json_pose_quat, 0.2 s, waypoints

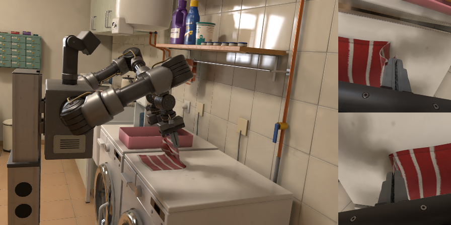R 516 -90 963, 35 0 -94, -94 -1 -35, 3. L 517 89 965, 35 0 -94, 94 0 35, 2. Base. Camera -46 -1429 1375, 35 92 -18, 94 -34 8
{"right": {"position": [0.516, -0.090, 0.963], "rotation": [0.125, -0.698, 0.694, -0.124], "gripper": 0.003}, "left": {"position": [0.517, 0.089, 0.965], "rotation": [0.124, 0.695, 0.697, 0.125], "gripper": 0.002}, "base": [0.000, 0.000, 0.000]}

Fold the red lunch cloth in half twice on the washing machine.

{"right": {"position": [0.499, -0.090, 0.957], "rotation": [0.125, -0.699, 0.694, -0.123], "gripper": 0.000}, "left": {"position": [0.501, 0.088, 0.959], "rotation": [0.120, 0.695, 0.698, 0.123], "gripper": 0.005}}
